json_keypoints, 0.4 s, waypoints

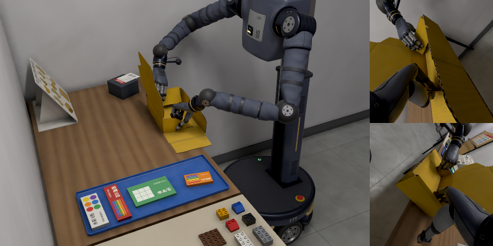R 528 -194 848, 37 -3 -93, 8 100 0, 96, tips 15 -18 120, 21 97 125, 4 96 125, -13 92 122, -28 99 105. L 536 61 825, 51 -3 -86, -10 99 -9, 0, tips 8 -31 121, 19 -39 121, 6 -45 62, -11 -43 56, -22 -42 51. Base. Camera 1060 1442 1733, -32 -79 -52, -91 40 -5
{"right": {"points": [483.2, -190.4, 959.2, 523.1, -251.6, 847.8, 532.6, -136.0, 848.0], "thumb": [15.3, -17.6, 120.4], "index": [21.0, 96.9, 124.5], "middle": [4.2, 96.2, 125.4], "ring": [-12.6, 92.0, 121.7], "little": [-28.0, 98.8, 105.0]}, "left": {"points": [475.1, 64.6, 928.0, 534.9, 71.1, 823.7, 537.0, 51.3, 825.5], "thumb": [7.7, -31.5, 121.4], "index": [18.8, -39.5, 121.2], "middle": [6.5, -45.4, 62.3], "ring": [-10.6, -42.8, 56.1], "little": [-22.3, -41.5, 50.5]}, "base": [0.0, 0.0, 0.000]}

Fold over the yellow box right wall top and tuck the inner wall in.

{"right": {"points": [484.5, -183.6, 959.0, 524.5, -241.1, 847.6, 533.3, -133.5, 847.5], "thumb": [15.2, -8.5, 123.8], "index": [21.3, 93.3, 125.0], "middle": [4.2, 96.1, 125.5], "ring": [-12.6, 84.4, 121.7], "little": [-28.1, 93.7, 107.3]}, "left": {"points": [476.0, 64.6, 915.4, 534.0, 71.1, 810.1, 535.9, 51.3, 811.8], "thumb": [18.7, -63.0, 108.0], "index": [24.5, -12.6, 101.7], "middle": [6.5, -45.0, 62.7], "ring": [-10.8, -43.0, 56.1], "little": [-21.9, -41.5, 50.4]}}
